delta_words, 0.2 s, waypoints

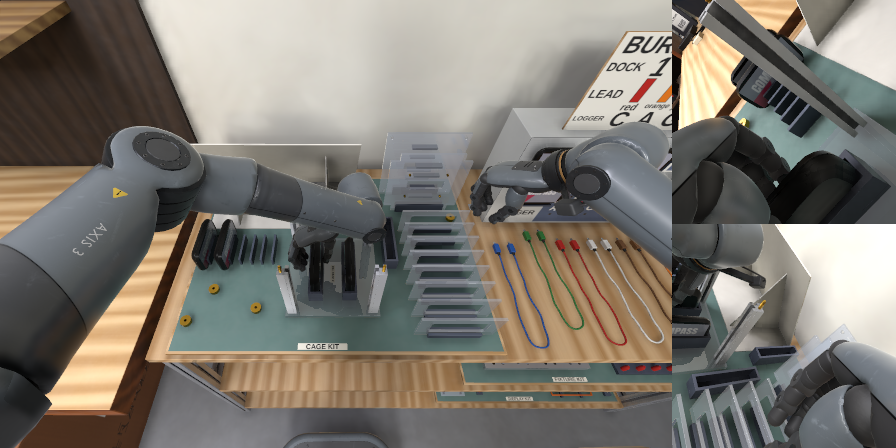R 291 452 387, 0 100 0, -64 0 77, 13, tips 17 32 124, 25 61 125, 6 61 125, -14 62 121. L -50 630 397, 4 98 -20, 100 -6 -8, 33, tips 17 -22 124, 26 -72 125, 6 -71 125, -15 -72 121. Base. Head -1 52. Camera 715, 0 78 62, 100 0 0

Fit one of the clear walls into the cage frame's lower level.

R left 3 down 10 away 11 cw 3 open 1t500500500i500500500m500499500r500500500 L up 16 open 1t500500500i500500500m500499500r500500500 B500500500
